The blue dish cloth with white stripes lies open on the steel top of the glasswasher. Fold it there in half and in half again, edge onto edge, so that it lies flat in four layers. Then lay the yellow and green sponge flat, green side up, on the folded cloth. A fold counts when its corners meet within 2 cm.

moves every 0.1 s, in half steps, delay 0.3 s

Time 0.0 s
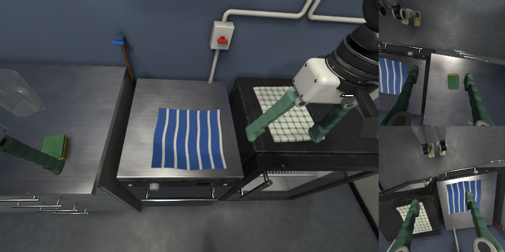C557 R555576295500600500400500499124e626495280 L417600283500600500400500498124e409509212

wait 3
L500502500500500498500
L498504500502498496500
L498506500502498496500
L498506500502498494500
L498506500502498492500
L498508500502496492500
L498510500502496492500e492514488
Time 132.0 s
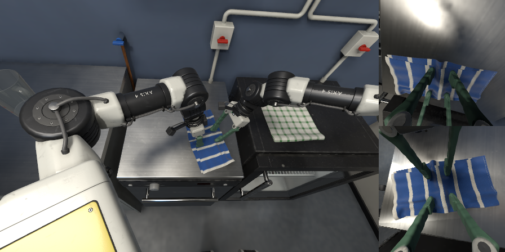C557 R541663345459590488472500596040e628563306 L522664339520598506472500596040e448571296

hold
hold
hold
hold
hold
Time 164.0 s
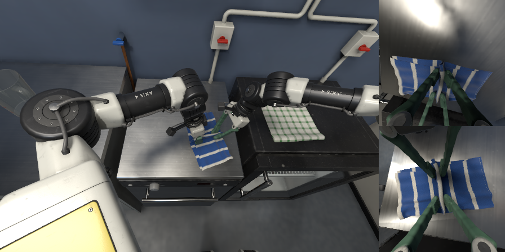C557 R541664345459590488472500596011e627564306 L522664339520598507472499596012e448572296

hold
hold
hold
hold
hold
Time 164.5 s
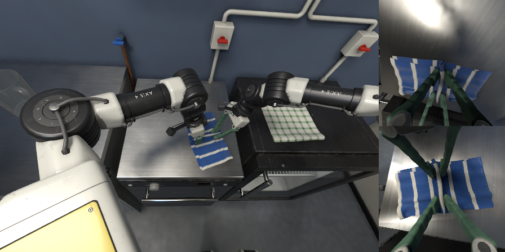C557 R541664345459590488472500596011e627564306 L522664339520598507472499596012e448572296

hold
hold
hold
hold
hold
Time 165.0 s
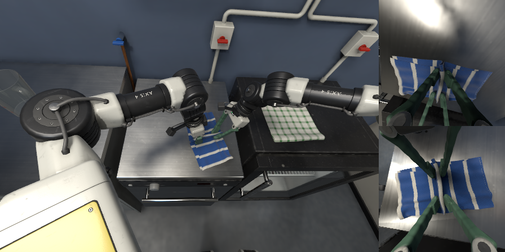C557 R541664345459590488472500596011e627564306 L522664339520598507472499596012e448572296

hold
hold
hold
hold
hold
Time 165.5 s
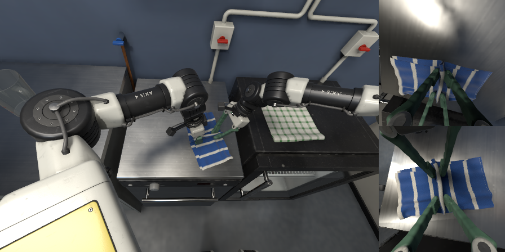C557 R541664345459590488472500596011e627564306 L522664339520598507472499596012e448572296

hold
hold
hold
hold
hold
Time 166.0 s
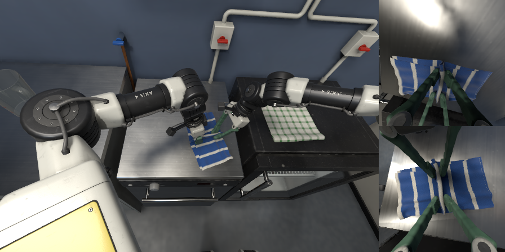C557 R541664345459590488472500596011e627564306 L522664339520598507472499596012e448572296

hold
hold
hold
hold
hold
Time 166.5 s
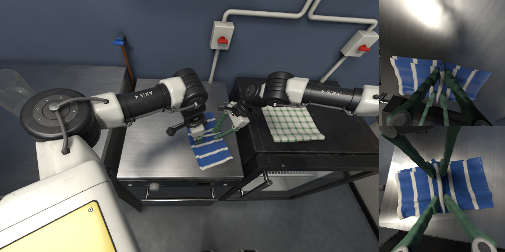C557 R541664345459590488472500596011e627564306 L522664339520598507472499596012e448572296

hold
hold
hold
hold
hold
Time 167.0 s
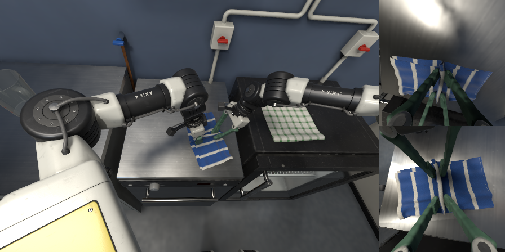C557 R541664345459590488472500596011e627564306 L522664339520598507472499596012e448572296

hold
hold
hold
hold
hold
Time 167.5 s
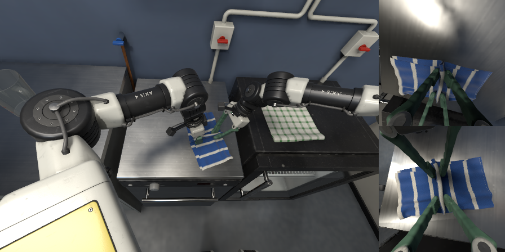C557 R541664345459590488472500596011e628564306 L522664339520598507472499596012e448572296

hold
hold
hold
hold
hold
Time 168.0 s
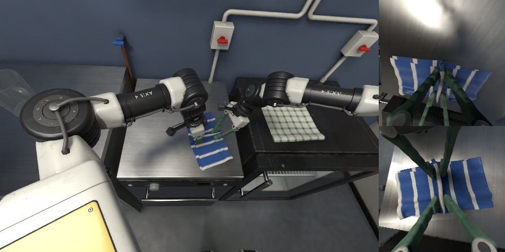C557 R541664345459590488472500596011e628564306 L522664339520598507472499596012e448572296

hold
hold
hold
hold
R500506502500500500497 L500504500500500500497
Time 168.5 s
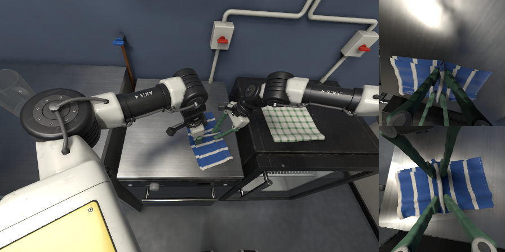C557 R541664345459590488472500596011e628564306 L522664339520598507472499596012e448572296

L500504500500500500505
hold
L498502500498500500515
R500506500500500498497 L498502500498500500497
L500502502500500500500
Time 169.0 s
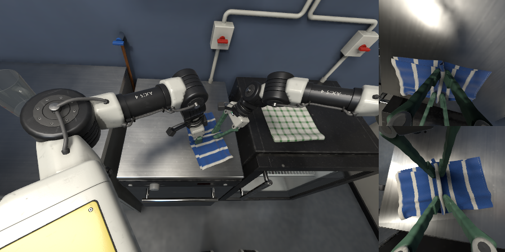C557 R541664345459590488472500596007e627564306 L522664339520598507472499596008e448572296

R500506502 L500504502500500500493
hold
hold
R500506500500500500490 L500502500500500500495
hold
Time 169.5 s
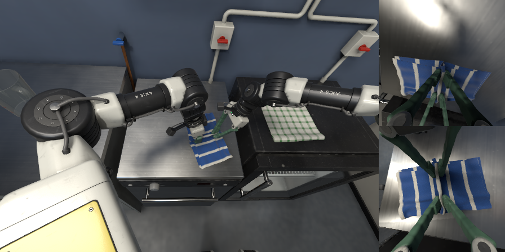C557 R541664345460591488471500596003e627564306 L522664339520598506472500596004e448572296

R502506500
hold
hold
hold
hold
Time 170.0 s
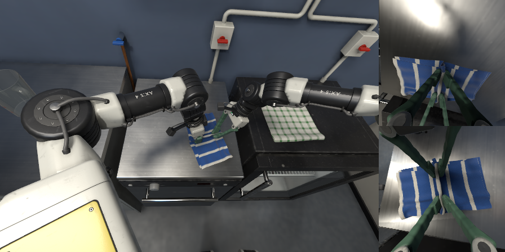C557 R541664345460591488471500596003e627563306 L522664339520598506472500596003e448572296

hold
hold
Re506516506
Re508526506
Re508530506
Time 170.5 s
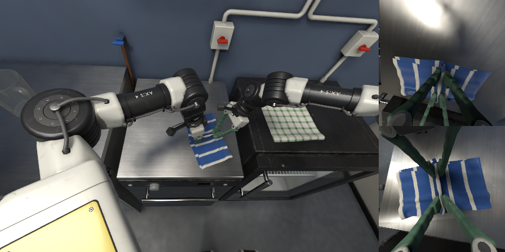C557 R541664345460591488471500596003e627564306 L522664339520598506472500596003e448572296

Re506528504
R500504500 L500498502
R500498504 L500492504502500500500
R500490506500500500500 L500486504
R498484506502500502500 L498482504
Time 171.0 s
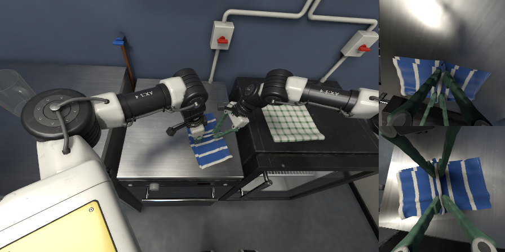C557 R541664345459591488471500596003e629569308 L522664339520598506472500596003e448572296

R498480506 L498478506502500500500
R500478506502500500500 L498478508
R498476506502500500500 L498478508502500502500
R498476508502500500500 L498476510502500502500
R500474510504500500500 L498474510502500502500
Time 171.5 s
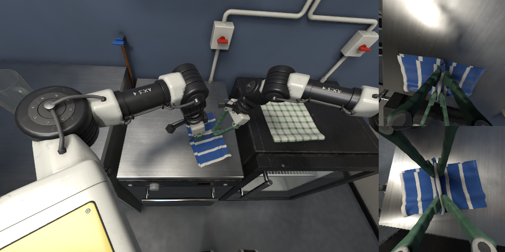C557 R541660347459591489471499596003e629568307 L522660341520598508472498596003e447570295

R498474510 L496472510504500500500e502470492
R498472510502502502500 L496472510e502460492
R498472512502500502500e498488498 L496470512502500500500e506464492
R498470516504500500500e492488496 L496470514504500502500
R496478512504500500500 L494476512
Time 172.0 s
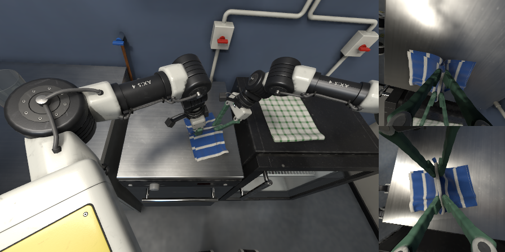C557 R540654349459591491472497596003e628564307 L521653343519598510472495596003e448565294

R496468518 L494468516504500500500
R496472514502500500500 L496474514
R494470514504500500500 L496470516504500502500
R496472516504500502500 L498470516
R496472516504500502500 L498472516504500502500
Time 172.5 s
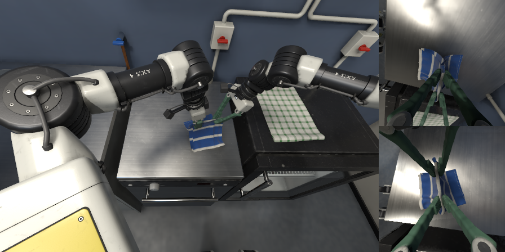C557 R539645353458590494472493596003e627560306 L520645347518597513472492596003e449557293

R496474516 L496474516
R496474514502500500500 L496476516504500500500
R494474514504500500500 L496476514
R496476512 L496476512502500500500
R498478510502500502500 L498478512502500502500
